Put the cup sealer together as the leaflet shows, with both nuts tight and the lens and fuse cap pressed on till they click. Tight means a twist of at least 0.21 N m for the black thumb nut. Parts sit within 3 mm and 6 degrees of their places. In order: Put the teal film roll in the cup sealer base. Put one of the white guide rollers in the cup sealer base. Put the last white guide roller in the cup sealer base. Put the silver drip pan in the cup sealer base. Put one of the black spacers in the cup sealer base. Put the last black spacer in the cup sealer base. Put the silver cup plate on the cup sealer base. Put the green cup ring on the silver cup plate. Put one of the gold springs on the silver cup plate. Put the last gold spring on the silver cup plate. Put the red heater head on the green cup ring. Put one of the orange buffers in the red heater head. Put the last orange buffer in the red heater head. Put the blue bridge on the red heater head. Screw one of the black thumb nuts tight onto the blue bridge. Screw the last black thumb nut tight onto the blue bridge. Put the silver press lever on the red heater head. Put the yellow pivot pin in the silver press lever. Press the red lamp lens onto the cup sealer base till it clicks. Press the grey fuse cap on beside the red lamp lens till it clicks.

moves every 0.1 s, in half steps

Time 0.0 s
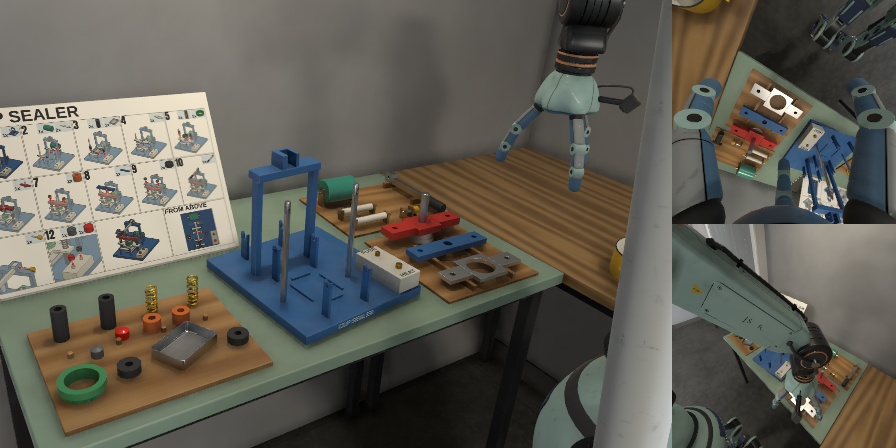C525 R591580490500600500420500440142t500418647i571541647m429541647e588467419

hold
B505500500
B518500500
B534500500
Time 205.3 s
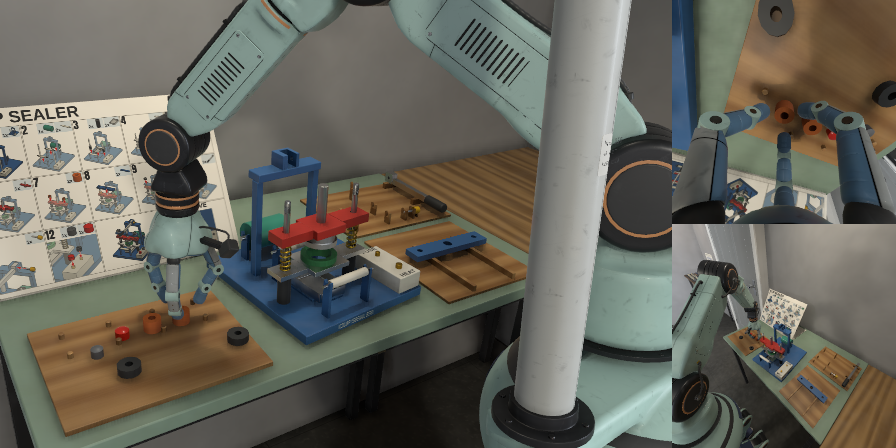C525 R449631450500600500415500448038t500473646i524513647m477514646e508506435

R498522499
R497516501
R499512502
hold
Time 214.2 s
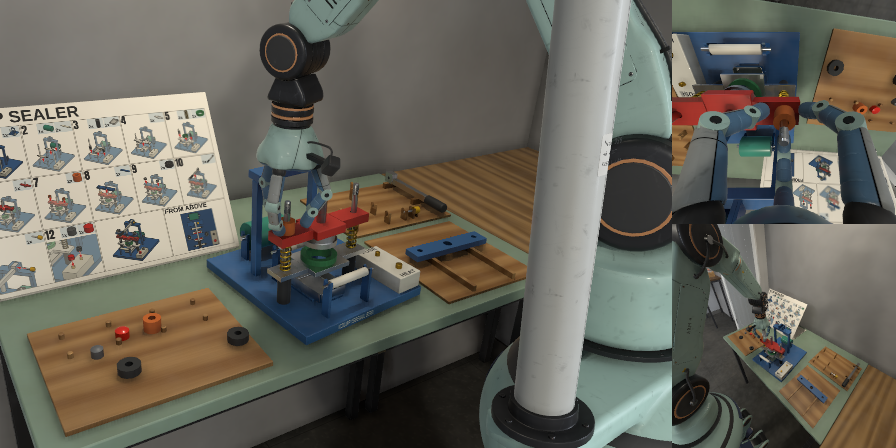C525 R486601464500600500402500481039t500473646i524514647m476514647e541477435

R500492500i499500500
R500480500
R500468500
R500458500
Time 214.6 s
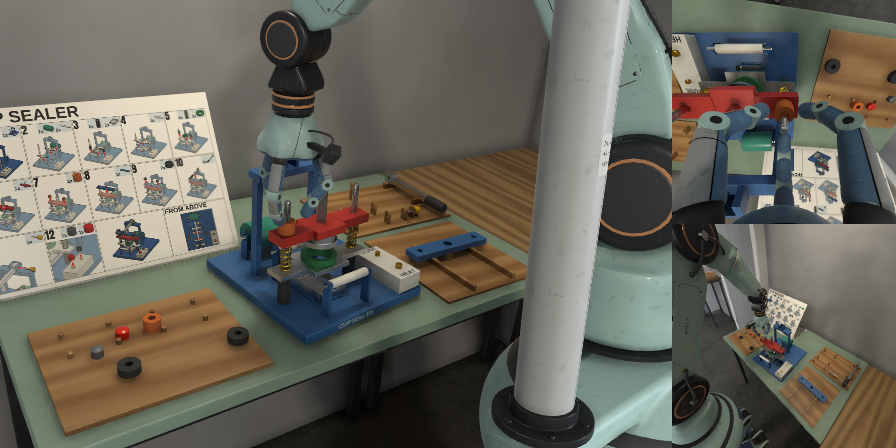C525 R486595464500600500402500481039t500473646i524514647m476514646e543475434

R502450501
R502454501
R500464500
R498478499
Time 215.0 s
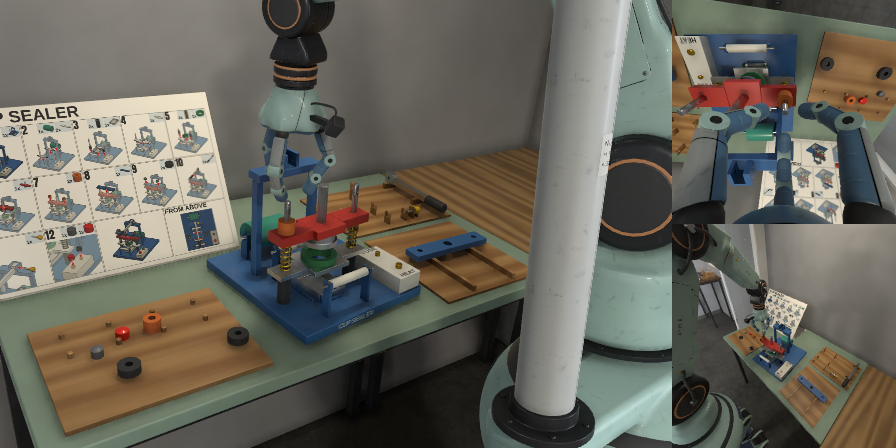C525 R487586464499600500402499481039t500473646i524514647m476514646e548472431

hold
R500498500
hold
hold
R484502492500494500500
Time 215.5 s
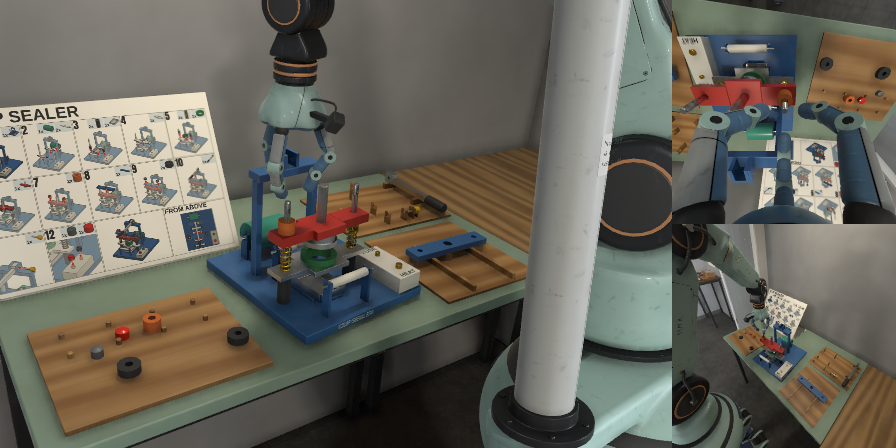C525 R486586464500600500402500480039t500473646i524514647m476514646e549472431

R463502484500488500500
R443504476500480500500
R431508468500476500500
R422510464500474500500
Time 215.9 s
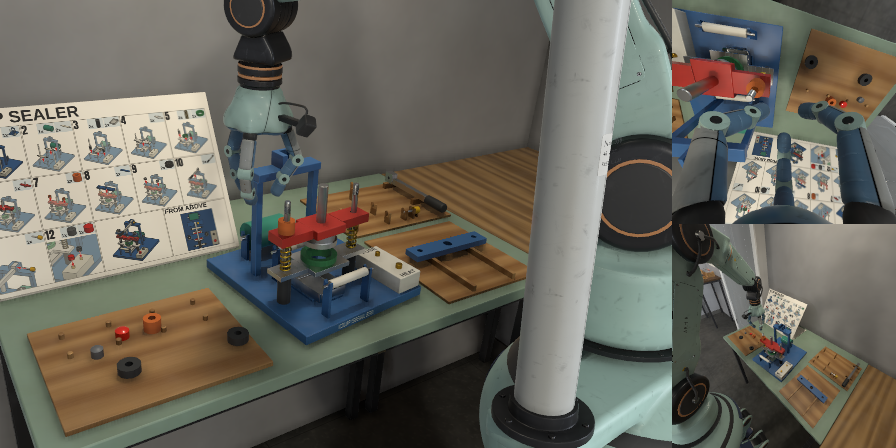C525 R473587458500600500406500465039t500473646i524514647m476514646e541475431

R417512464500474500500
R417522466500476500500
R417534466499480502500
R424548469499486502500
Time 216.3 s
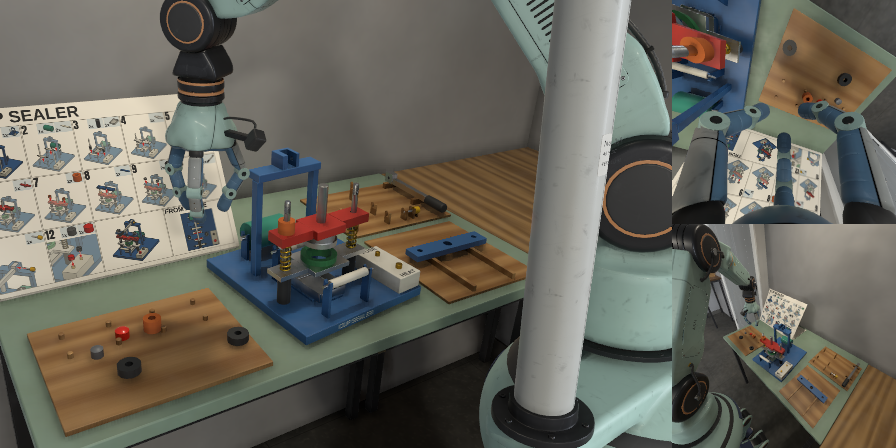C525 R455593451501600500413500450039t500473646i524514647m476514646e528483430

R431560473501490503500
R440568477
R448572479
R457576483
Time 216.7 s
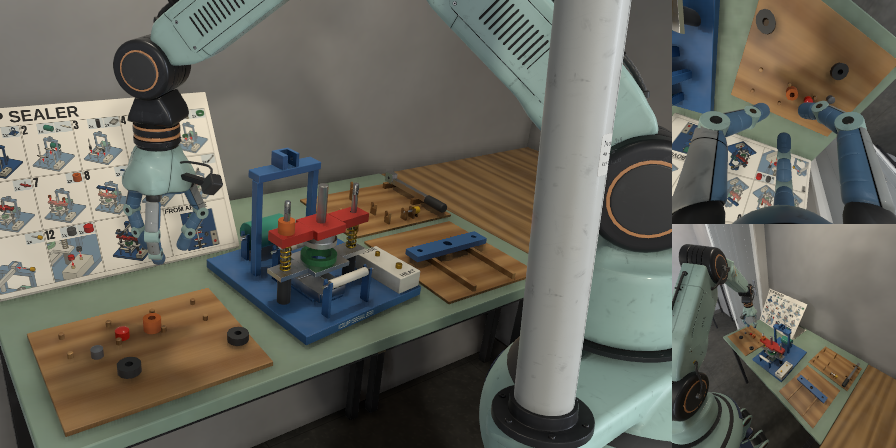C525 R443608446500600500415500448039t500473646i524514647m476514646e515495430

R464578487
R478578494
R490576497
R500568500
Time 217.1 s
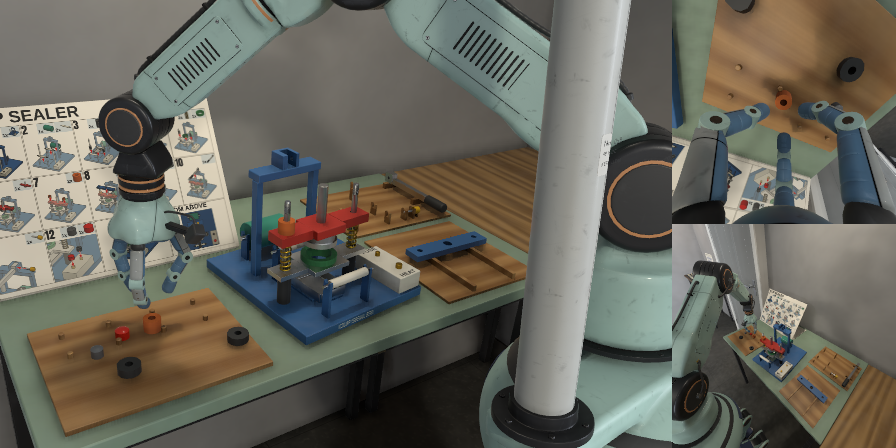C525 R439624444500600500415500448039t500473646i524514647m476514646e506507430

R502558501
R503546499
R503530499
R502520501
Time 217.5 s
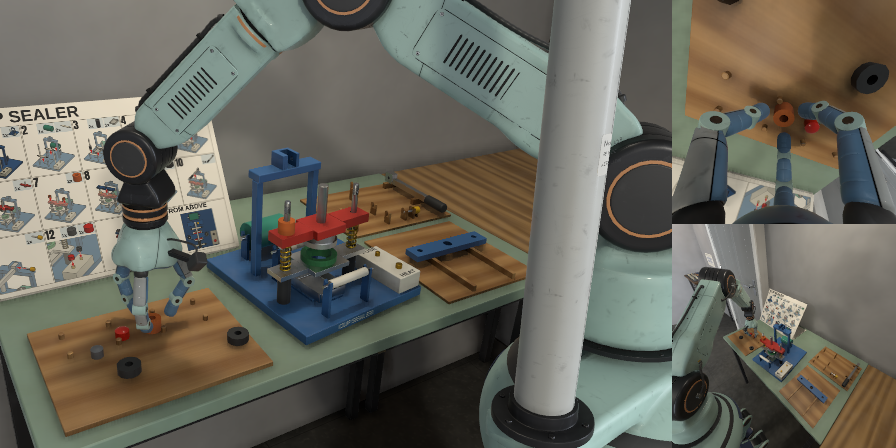C525 R439633444500600500415500448039t500473646i524514647m476514646e503513431

R500514500
hold
hold
hold
Rt500504500i496498500m504498500
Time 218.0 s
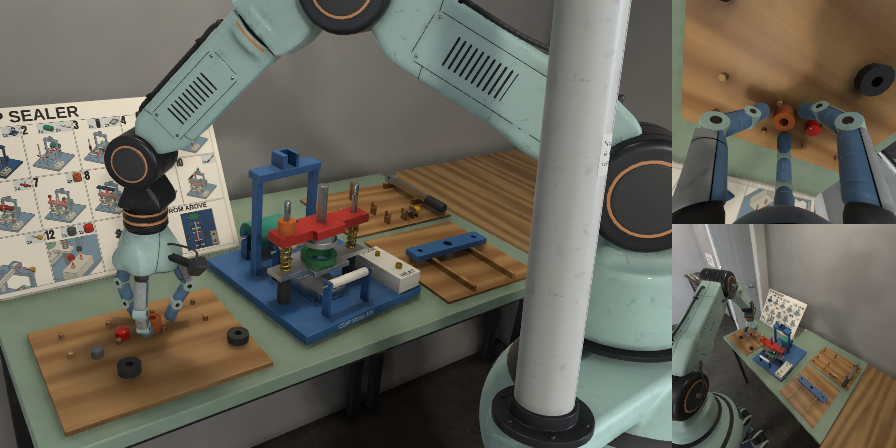C525 R439634444500600500415500448039t500473646i524513647m476514646e503514431

hold
Rt500504500i495497500m504498500
Rt500504500i495497500m504498500
Rt500504500i495497500m504498500
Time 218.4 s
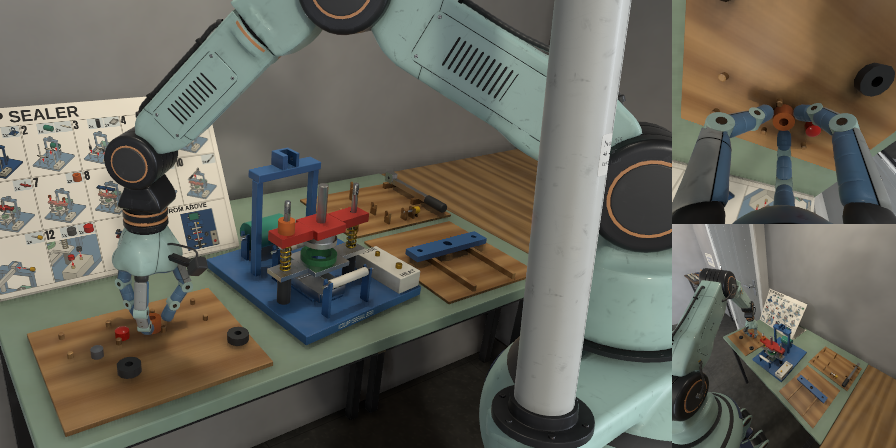C525 R439634444500600500415500448027t500478646i518510647m481511647e503514431

Rt500504500i495497500m504497500
Rt500504500i495497500m504497500
Rt500502500i499500500m504497500
Rt500503498i495497497m505497497
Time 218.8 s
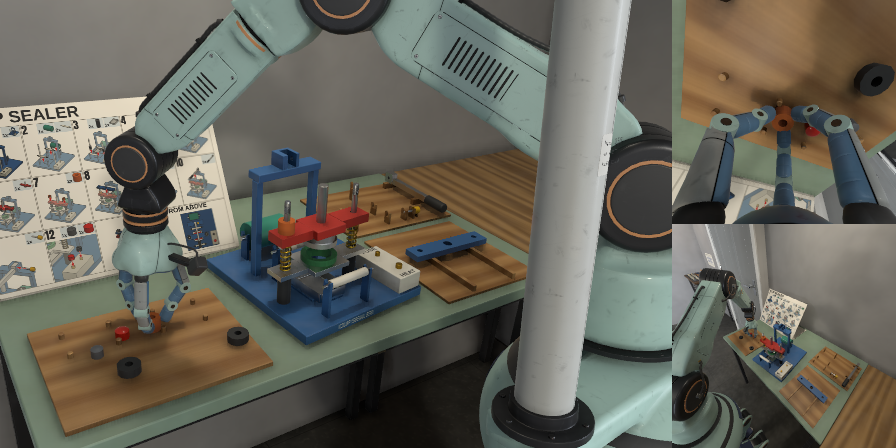C525 R439634444500600500415500448022t500480647i516509648m483510647e503514431

Rt500507496i490494494m510495494
Rt500509496i487493493m512494493
Rt500507497i490495495m509495495
Rm508495496
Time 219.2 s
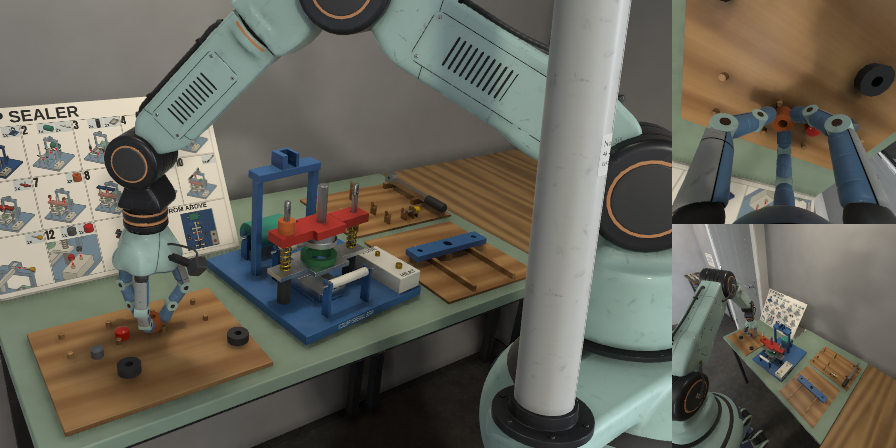C525 R439634444500600500415500448020t500481646i515508646m484509646e503514431

hold
hold
R500492500t500507497m510495495
R502482501i490495495
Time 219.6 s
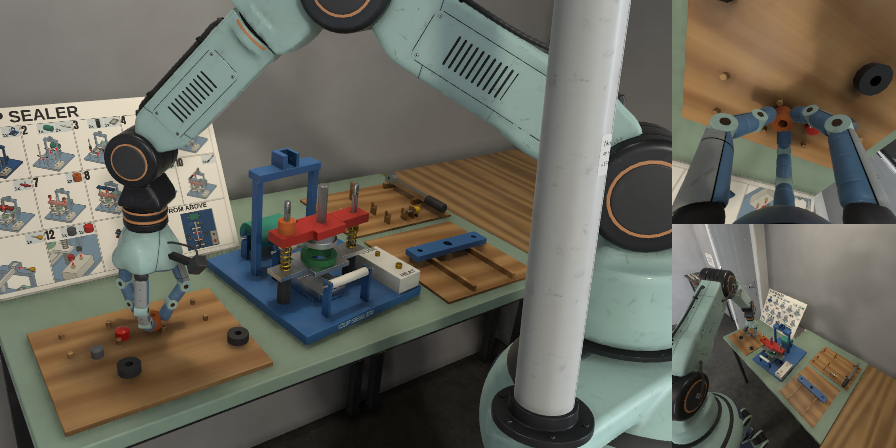C525 R439633444500600500415500448020t500481646i515508646m484509646e503513431

R502468501m510494495
R502452501t500508497i489494495
R501432498i489494494m511494495
R501418498
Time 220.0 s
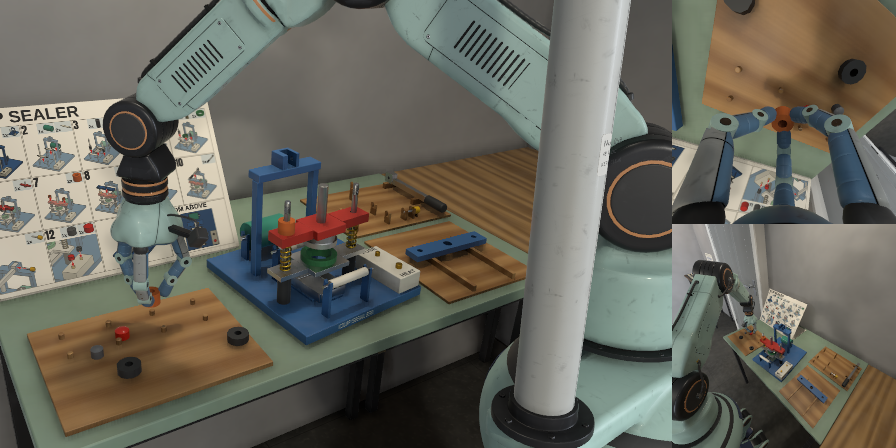C525 R439621444499600500415500448020t500481646i514508646m484509646e507507430

R507414504498502499500
R518416509498506499500t500509496i488494494m512493494
R534418517501512498500m513493494
R548424521501516498500i487493493m513493493
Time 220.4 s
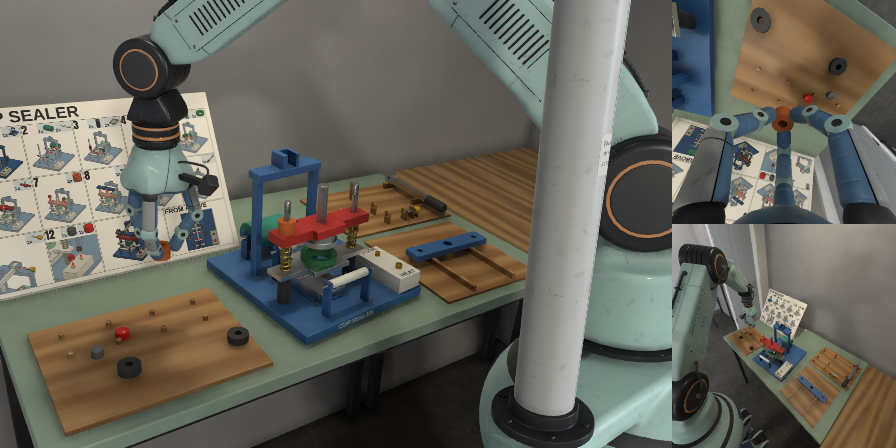C525 R445603447499600501412500453019t500482646i514508646m484509646e515495430

R557426524498518499500
R563430526498520499500
R565436527501522498500
R565436527501522498500
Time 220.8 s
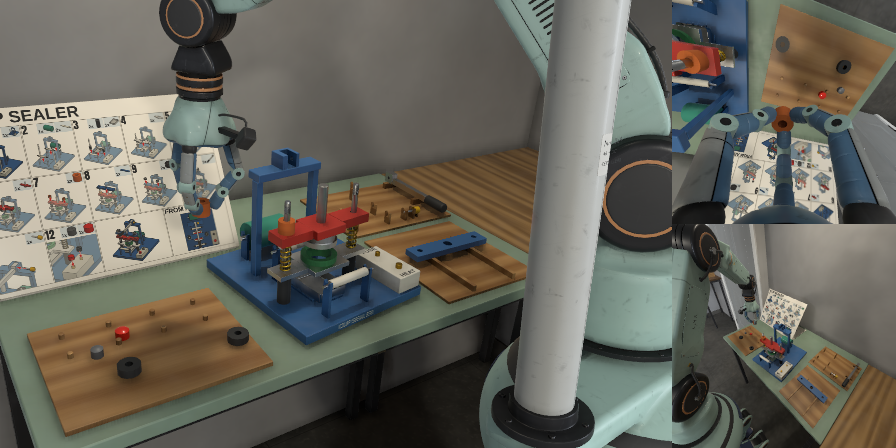C525 R458588452499600500405499468019t500482646i514508646m484509646e529483430

R568442534499520497500
R572450540499516497500
R573464542500512500500
R574474545500510500500
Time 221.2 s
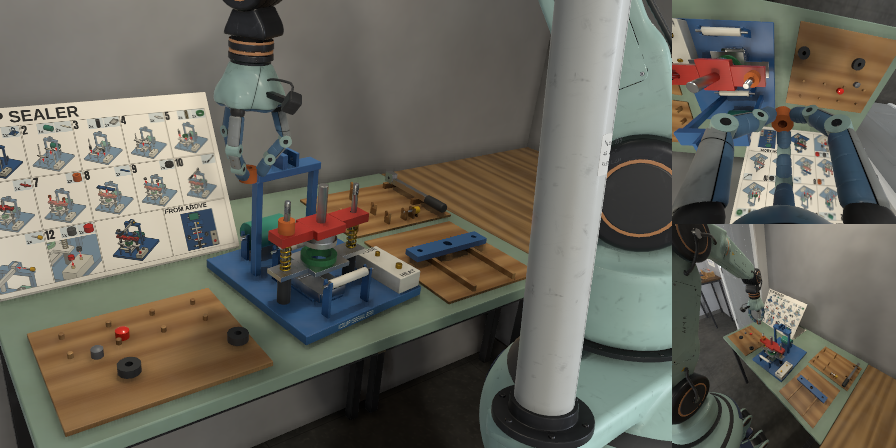C525 R474578461499600500402499479019t500482646i514508646m484509646e543474430

R577484547
R576494549501502498500
R573500551
R569502554t500510496i487495494
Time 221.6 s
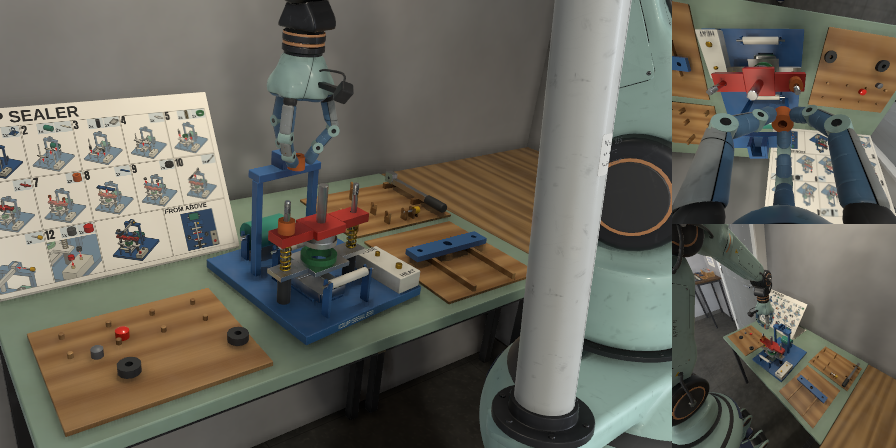C525 R490577472499600500402499480019t500482646i514508646m484509646e552470430

R572502553
R574502550
R575504548
R568508547
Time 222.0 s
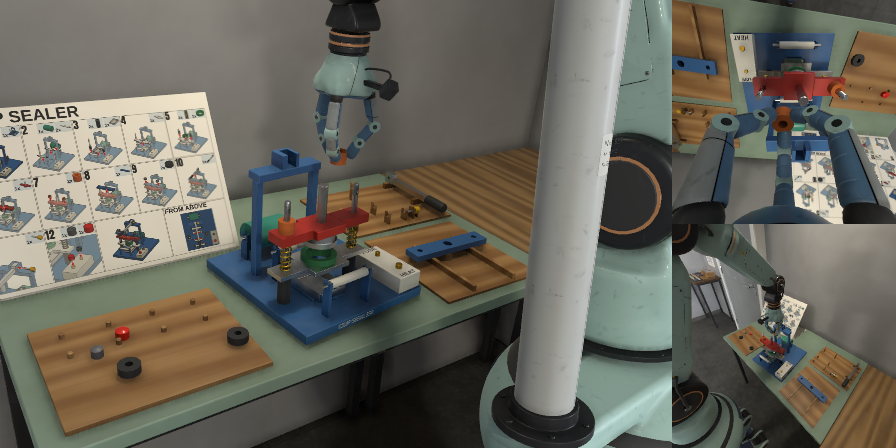C525 R506578483499600500402499480019t500482646i514508646m484510646e559469431

R551520536
R533532523
R517534511
R505528503
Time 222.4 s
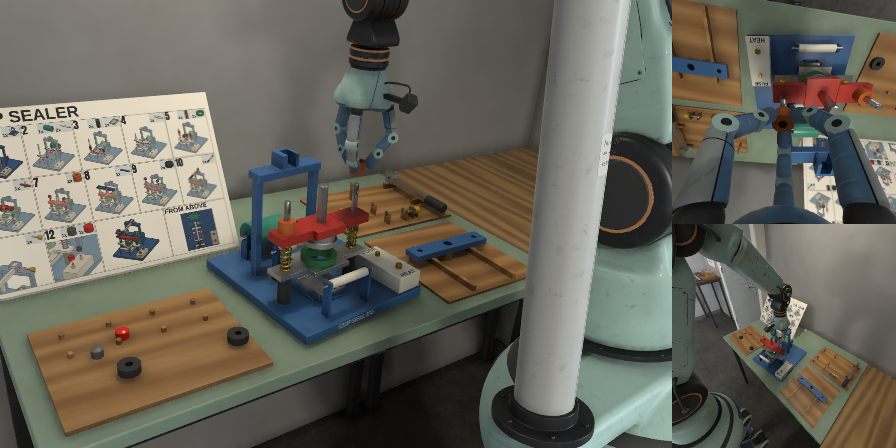C525 R513584487499600500402499480019t500482646i514508646m484510646e559469434

R500520500
R500512500
R499506502
hold
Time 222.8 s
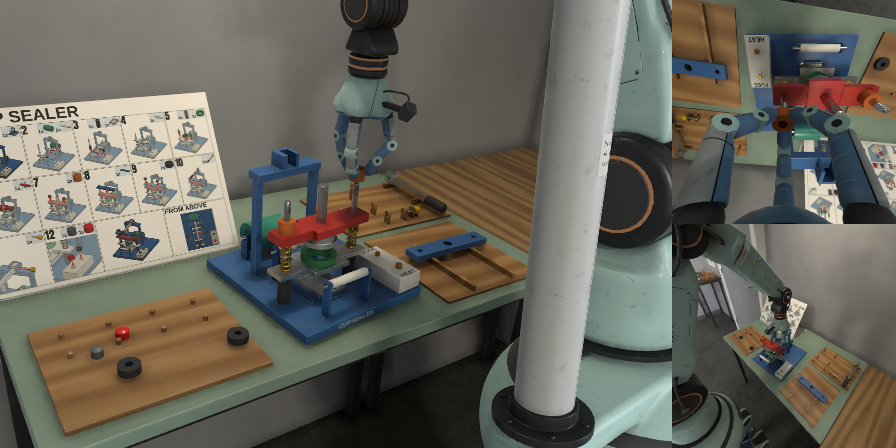C525 R513587488500600500402500480019t500482646i514508646m484510646e558470436

R500500500
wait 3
R500502500
R501504498
hold
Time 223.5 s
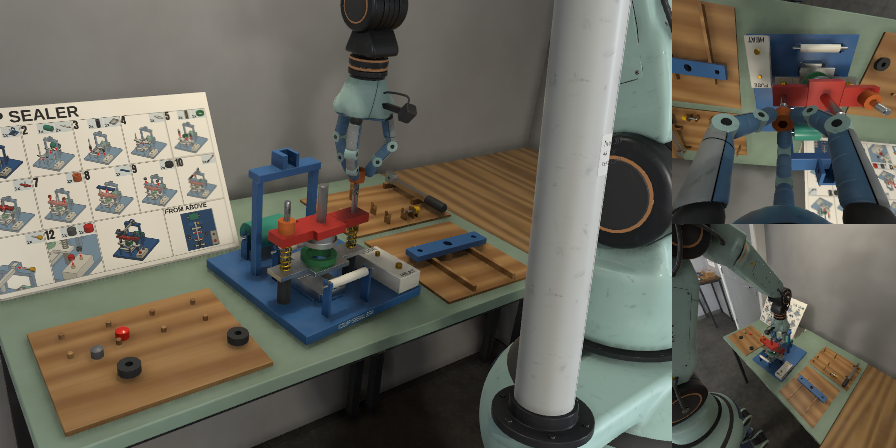C525 R513587487500600500402500480019t500482646i514508646m484510646e558470436

R501504498
R501506498
R501508498
R500508500
